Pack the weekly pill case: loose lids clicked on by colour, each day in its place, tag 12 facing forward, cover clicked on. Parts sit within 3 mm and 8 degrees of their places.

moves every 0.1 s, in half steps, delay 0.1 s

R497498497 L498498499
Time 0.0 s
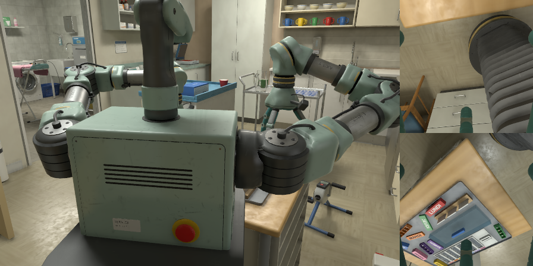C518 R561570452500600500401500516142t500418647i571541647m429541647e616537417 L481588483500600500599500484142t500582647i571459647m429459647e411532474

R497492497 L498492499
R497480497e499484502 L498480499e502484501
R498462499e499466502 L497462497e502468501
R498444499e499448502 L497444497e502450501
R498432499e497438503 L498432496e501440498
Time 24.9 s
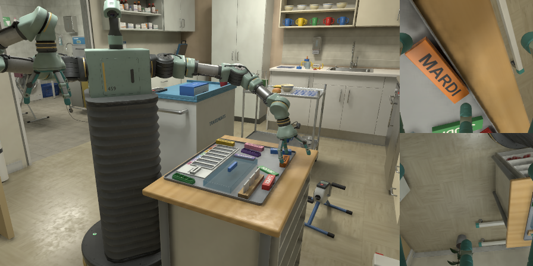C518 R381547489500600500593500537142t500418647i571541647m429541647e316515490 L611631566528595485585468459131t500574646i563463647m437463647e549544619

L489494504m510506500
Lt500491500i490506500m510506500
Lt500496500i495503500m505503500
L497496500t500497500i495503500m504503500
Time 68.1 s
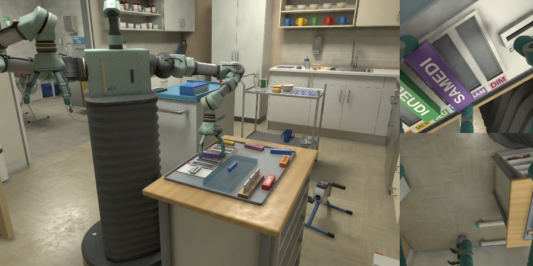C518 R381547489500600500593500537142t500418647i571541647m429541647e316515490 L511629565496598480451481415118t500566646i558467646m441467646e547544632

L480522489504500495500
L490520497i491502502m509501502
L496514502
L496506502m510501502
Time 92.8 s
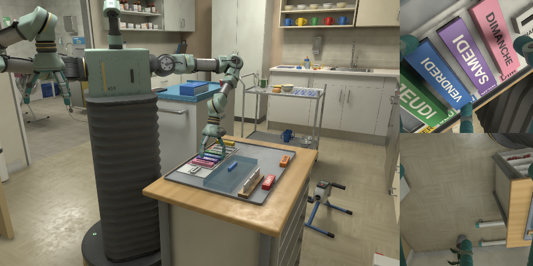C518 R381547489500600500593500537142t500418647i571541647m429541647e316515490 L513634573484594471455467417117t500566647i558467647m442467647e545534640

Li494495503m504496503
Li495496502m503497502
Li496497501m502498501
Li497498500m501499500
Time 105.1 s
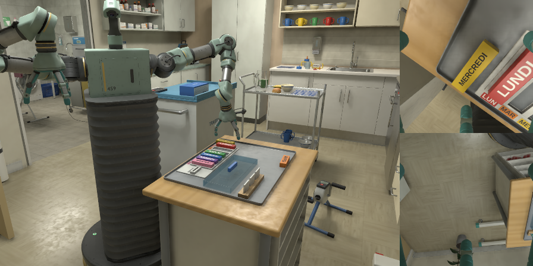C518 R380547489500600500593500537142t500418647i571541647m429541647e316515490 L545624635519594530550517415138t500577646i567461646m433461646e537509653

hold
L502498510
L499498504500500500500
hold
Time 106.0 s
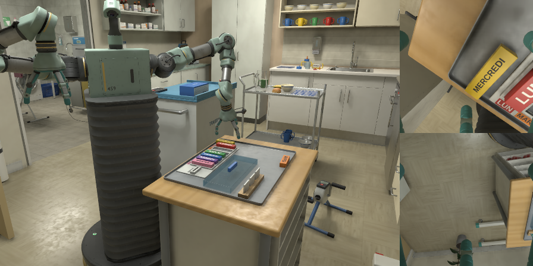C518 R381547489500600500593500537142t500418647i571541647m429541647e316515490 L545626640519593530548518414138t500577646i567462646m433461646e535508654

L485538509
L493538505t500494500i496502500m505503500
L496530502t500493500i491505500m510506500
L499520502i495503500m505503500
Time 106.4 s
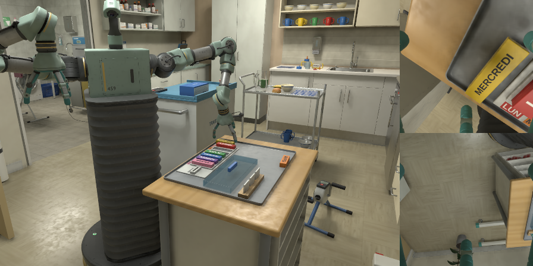C518 R381547489500600500593500537142t500418647i571541647m429541647e316515490 L542632642519593530548518414136t500576646i566462646m434462646e537513653

Li496503500m505503500
L499502502i497502500
Lt500499500
Lt500501501m502501501
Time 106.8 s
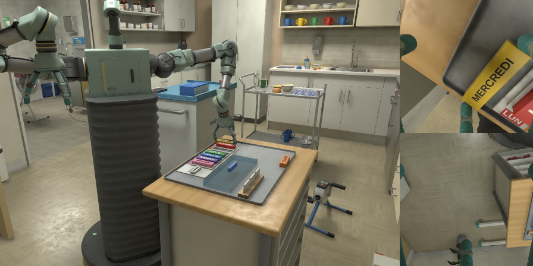C518 R381547489500600500593500537142t500418647i571541647m429541647e316515490 L542635642519593530548518414121t500570646i559466647m441466646e538516652

Lt500497501i495503501m506504501
Lt500493502i490505502m511507502
Lt500491501i488506501m513508501
L497496500i491505501
L499484502t500488500i493504499m511510500
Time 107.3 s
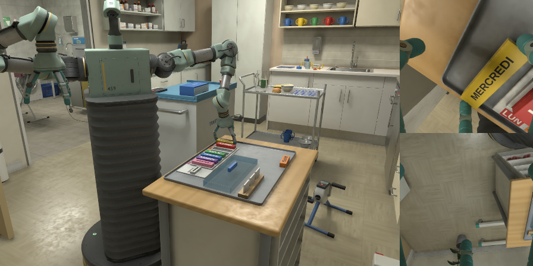C518 R381547489500600500593500537142t500418647i571541647m429541647e316515490 L542635642519593530548518414111t500569647i550471648m446466647e539516652

L497470500t500491500i499501499m506510500
L498452490499500502500t500494500i503499499m503510500
L496442476497500500500t500496501i506497500m502509500
L493442448493498502500t500496501i506497500m502508501
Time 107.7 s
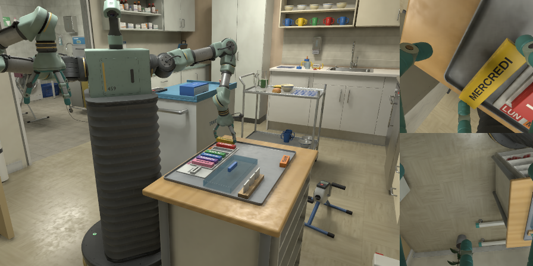C518 R381547489500600500593500537142t500418647i571541647m429541647e316515490 L542632642519593530548518414107t500568646i545474647m446465647e537513653

L489448422492496501500t500496501i505497500m503506501
L484466399490496502500t500496501m503504501
L477484389487496503500i503498500
L472500385487496503500t500497501
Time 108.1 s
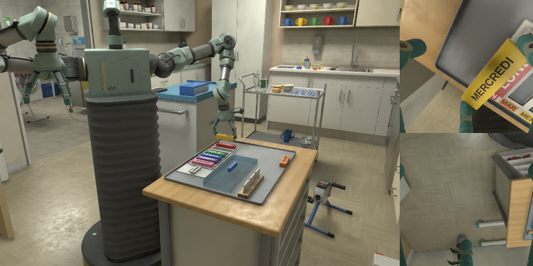C518 R380547489500600500593500537142t500418647i571541647m429541647e316515490 L541623631518595526549515414113t500569646i551471647m443467646e536509653

L467510385487496503500t500497500m503504500
L460518388487496503500
L456522395487496503500
L463518416489496501500i501499500
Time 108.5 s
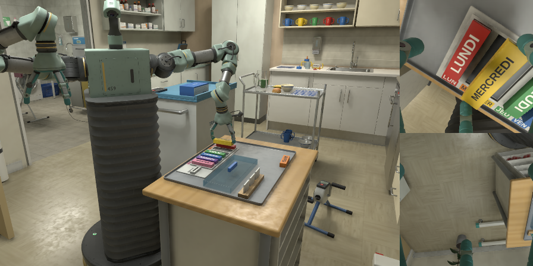C518 R381547489500600500593500537142t500418647i571541647m429541647e316515490 L536625611516597520551510414115t500570646i553470647m444467646e541519648

L473514442492498501500m502503501
L484506469
L490502487497500500500
hold
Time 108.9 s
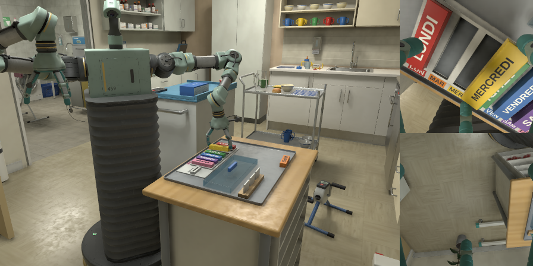C518 R381547489500600500593500537142t500418647i571541647m429541647e316515490 L531628600515598516552506415116t500569646i554469647m443466646e544529643

L497498500
hold
hold
L500500513499500502500
L501502527
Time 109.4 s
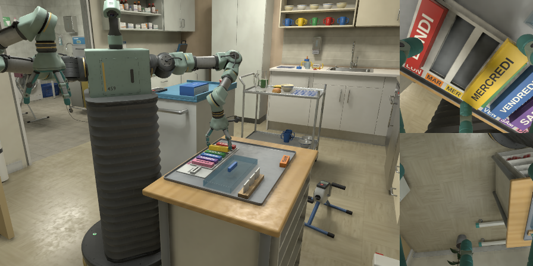C518 R381547489500600500593500537142t500418647i571541647m429541647e316515490 L531628599515598515552506415116t500569646i554469647m443466646e544529643

L503506538497498503500
L501508540497498503500
L500512528
L499516517499500502500
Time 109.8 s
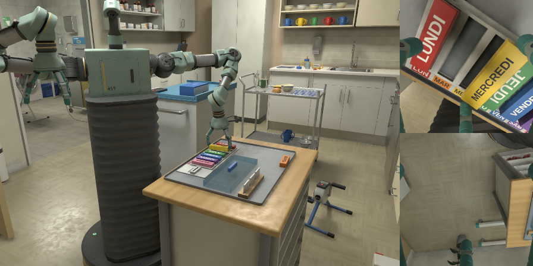C518 R381547489500600500593500537142t500418647i571541647m429541647e316515490 L531629604513598514552506415116t500569646i554469647m443466646e543526645

L499516507
L499516502
L499512502
L497508503
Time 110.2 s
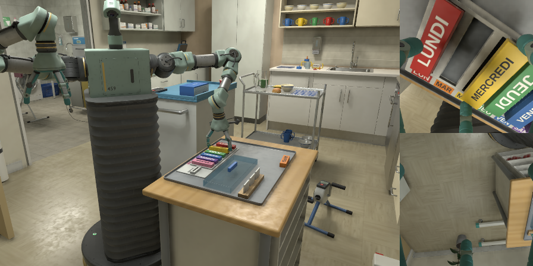C518 R381547489500600500593500537142t500418647i571541647m429541647e316515490 L531632605512598514552506415116t500569646i554469647m443466646e543526645

L497502507
L494500511
L495498509506500499500
L496500502513500497500
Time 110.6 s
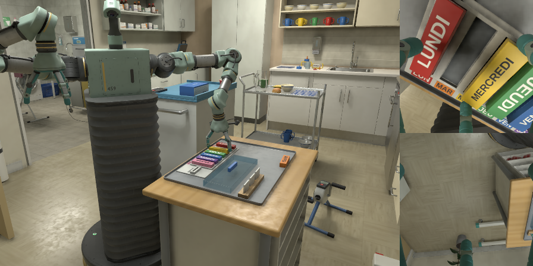C518 R381547489500600500593500537142t500418647i571541647m429541647e316515490 L531633606512598514552506415116t500569646i554469647m443466646e543526645

L497500495519500495500
L495502491522500495500
L496502492521500496500
L496502492517500498500
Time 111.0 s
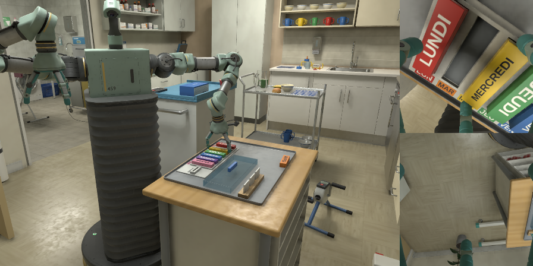C518 R381547489500600500593500537142t500418647i571541647m429541647e316515490 L531634606514596524553513416116t500569646i554469647m443466647e545532642

hold
hold
L499498502501500498500
hold
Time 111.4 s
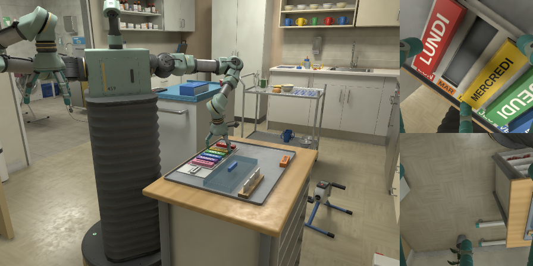C518 R381547489500600500593500537142t500418647i571541647m429541647e316515490 L531634605515594530553518417116t500569646i554469647m443466647e545536639

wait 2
Lt500499500m502502500
Lt500499500m500500501
Lt500502500i501499500m499499500
Lt500503500i503498500m497499500
Lt500504500i504498500m496498500
L500498503t500506500i508495500m494497500
Lt500503501i508496500m495498500
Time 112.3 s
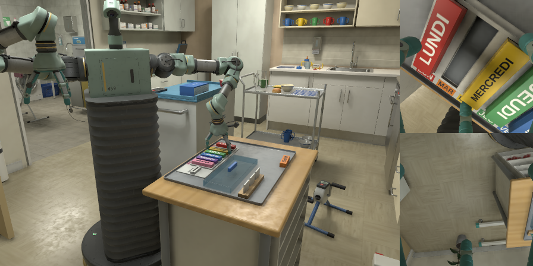C518 R381547489500600500593500537142t500418647i571541647m429541647e316515490 L531634605515594530553518417121t500572646i556467647m441465647e545537639

hold
L499498502t500499500i503499499
Lt500499500
Lt500499500
hold
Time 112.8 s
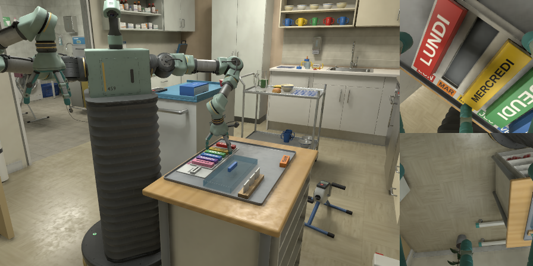C518 R381547489500600500593500537142t500418647i571541647m429541647e316515490 L531634605515594530553518417132t500575647i564463647m436462647e545536639

L497492503
L497480503
L499466502
L503454500
L518454494496496499500t500503500i503498500m498499500
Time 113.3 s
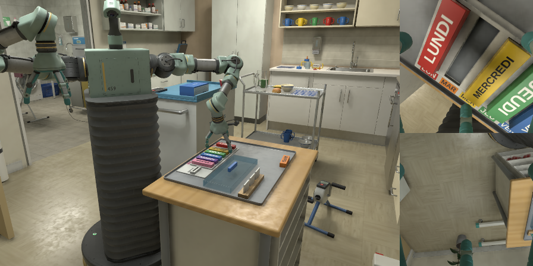C518 R381547489500600500593500537142t500418647i571541647m429541647e316515490 L531631606515594530553518417132t500574647i564463647m436462647e545535640

L542464483491492495500
L572478471485486493500t500502500
L600486460481482492500m499500500
L616488455476478491500
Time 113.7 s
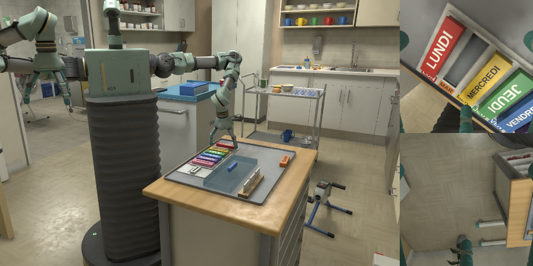C518 R380547489500600500593500537142t500418647i571541647m429541647e316515490 L538626602516595525557512419138t500577647i567461646m434461646e544530642

L624488452474478491500
L626488450474478491500
L627488451475478490500
L624488452473478489500
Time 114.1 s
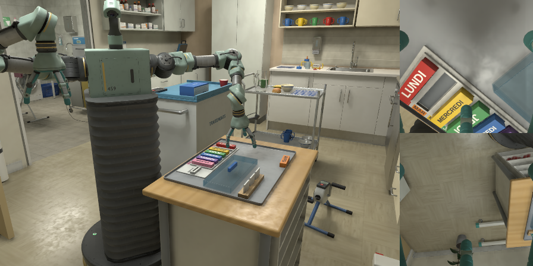C518 R381547489500600500593500537142t500418647i571541647m429541647e316515490 L559625594518597514567499426138t500577647i567461647m433461646e544527643

L624490452473476489500
L624490452473478489500
L624490452473478489500
L623490453473478489500
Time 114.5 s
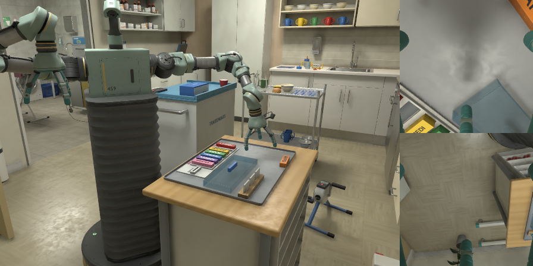C518 R381547489500600500593500537142t500418647i571541647m429541647e316515490 L580624585522598502576484437138t500577647i567461647m433461646e545530641

L622492455473476489500
L619496455475478490500
L616502455475478490500
L600504463479482491500
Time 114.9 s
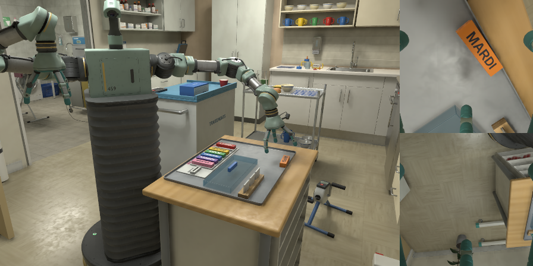C518 R381547489500600500593500537142t500418647i571541647m429541647e316515490 L600623577527596491582472450138t500577647i567461647m433461646e547537636

L574506472484486492500e509536451
L545502483489490494500
hold
L507496498
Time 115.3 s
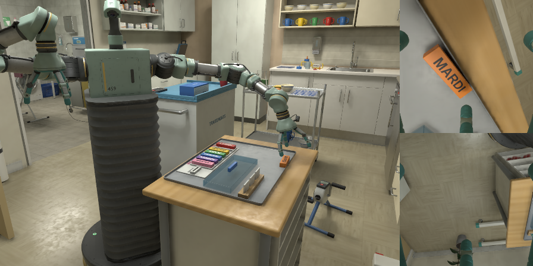C518 R381547489500600500593500537142t500418647i571541647m429541647e316515490 L613624571531594485585465460138t500577647i567461647m433461646e548543628

hold
hold
hold
L490508487
L485520475501502498500
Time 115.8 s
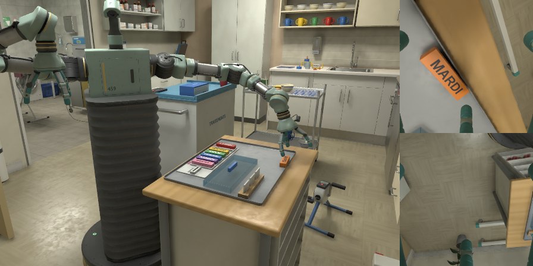C518 R381547489500600500593500537142t500418647i571541647m429541647e316515490 L614624571532593485585464461138t500577647i567461647m433461646e548544627

L481534472
L485540477
L492540488
L494538495t500495500i496502500m504502500
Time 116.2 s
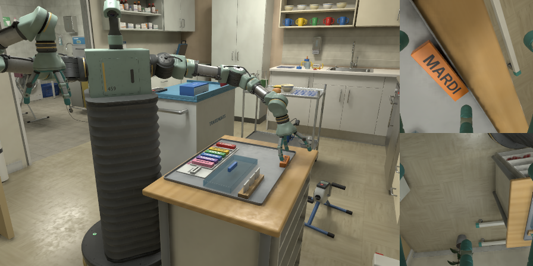C518 R381547489500600500593500537142t500418647i571541647m429541647e316515490 L612629567532593485584464460138t500577647i567461647m433461646e548547624

L497530500t500490500i493504500m507504500
L496520502t500496501i495503502m506503502
Lt500500499i498501500m502501500
Lt500500499i496502500m504502500
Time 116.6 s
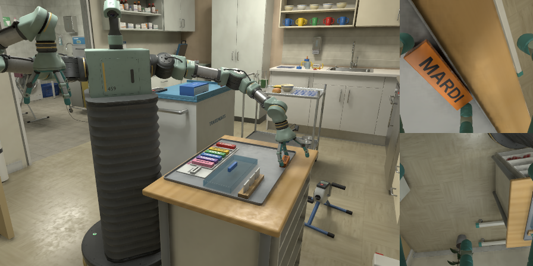C518 R381547489500600500593500537142t500418647i571541647m429541647e316515490 L611635566532593485584464460125t500570647i561465647m439465647e548550622

L497498500t500499499i498501499m502501499
Lt500496500i497502499m503502499
Lt500499501i499500500m501500500
Lt500497501i495503501m506503501
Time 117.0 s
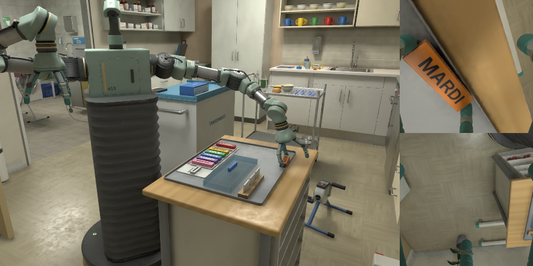C518 R381547489500600500593500537142t500418647i571541647m429541647e316515490 L611636566532593485584464460122t500570646i560466647m440466646e548550622

Lt500494501i490505502m510506502
L497494500t500491501i487507502m513508502
L497482500
L496468502500498500500
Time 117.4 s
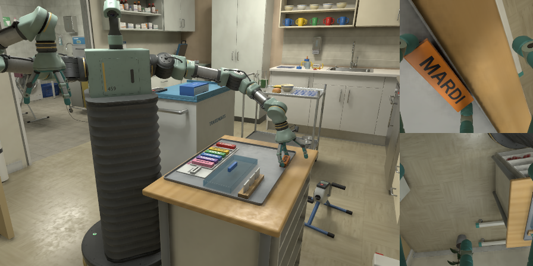C518 R381547489500600500593500537142t500418647i571541647m429541647e316515490 L611636566532593485584464459115t500563647i559469647m442468647e548550622

L485448509500492500500
L468436520499482502500
L434430539499462504500t500506499i499496499m501496499
L402432560499444507500
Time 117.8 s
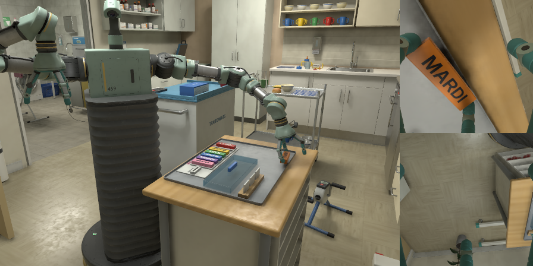C518 R381547489500600500593500537142t500418647i571541647m429541647e316515490 L609630567533593486586464463111t500560648i558470647m442471647e548546625

L375448574501430508500i498495499m501495499
L361466583501422508500m503497499
L351484585500418510500i497499500m503498500
L348494588501416511500i497500500m504499501
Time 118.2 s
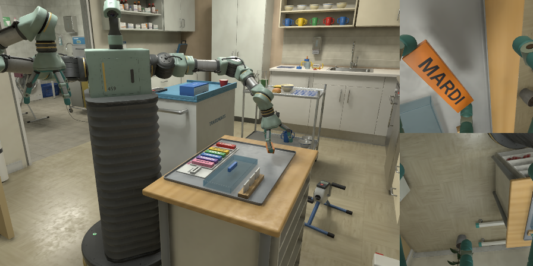C518 R381547489500600500593500537142t500418647i571541647m429541647e316515490 L592621578532595497595468494119t500565647i559465646m441466646e546534638

L344502587501416511500i496501500m504500501
L343508589501416511500m504501501
L340518586500418510500i495501501m505502501
L340526586500418513500i495502501m505503501
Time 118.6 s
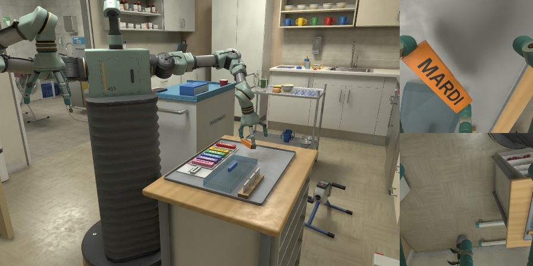C518 R381547489500600500593500537142t500418647i571541647m429541647e316515490 L567621593525596511588473538119t500566647i559465646m441464646e543526645

L341532582500420513500
L350532577501424511500m506503501
L380526559501438508500i495502501m506503501
L415518542501456506500i494502501m507503501
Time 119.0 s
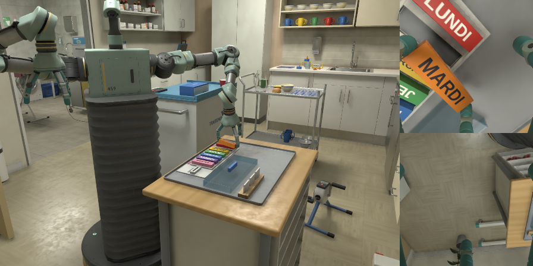C518 R381547489500600500593500537142t500418647i571541647m429541647e316515490 L541626607512597519564478573118t500566647i559466646m441466646e541523649

L451508522500474503500i494502501
hold
Li493502502
Lm507502501
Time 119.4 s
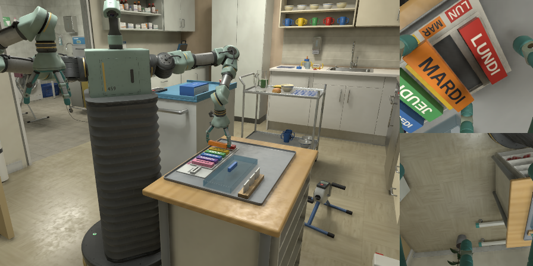C518 R381547489500600500593500537142t500418647i571541647m429541647e316515490 L530628612506598521549478585118t500566647i559466646m442467646e541523649

L499498502
Li492502501m508501501
L505498504
L514500509502502501500
L524504515
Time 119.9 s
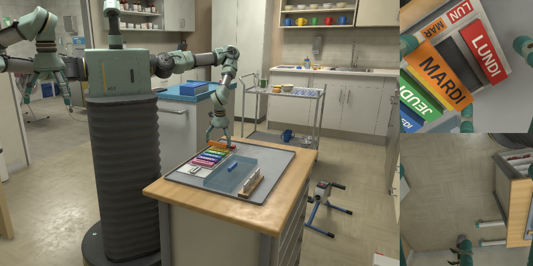C518 R381547489500600500593500537142t500418647i571541647m429541647e316515490 L530629612506598521548479585117t500566647i558467647m442467646e541523649

L530508517504502501500m509501502
L527510514i492502501
L516514508503502500500i491502500m509501501
L506516505
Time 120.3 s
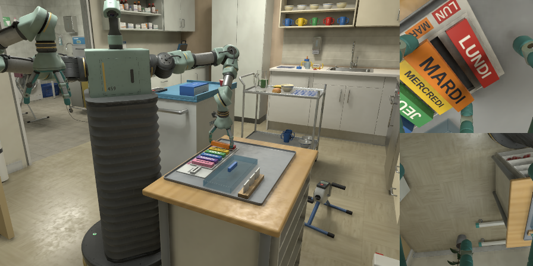C518 R381547489500600500593500537142t500418647i571541647m429541647e316515490 L535630614506597523549477584117t500566647i558467647m442467647e541523649

L500518503m510501501
L499514502m510501501
L497510500i491501501
L502504501
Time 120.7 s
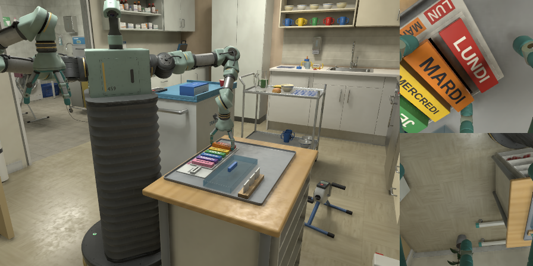C518 R381547489500600500593500537142t500418647i571541647m429541647e316515490 L536633615506597524550477583117t500566647i558467646m442467647e542524648

L507500503m511501501
L507500503503500497500i490501502
L504500501506500492500
L497502497510500488500
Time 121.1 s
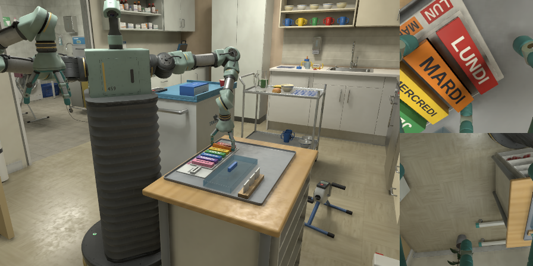C518 R381547489500600500593500537142t500418647i571541647m429541647e316515490 L537634615506597524550476583117t500566647i558467646m442466647e542525648

L492502494514500483500i489502501m511502500
L491502495514502483500i488502501
L491502495513500487500m510503501
L494502498509500492500
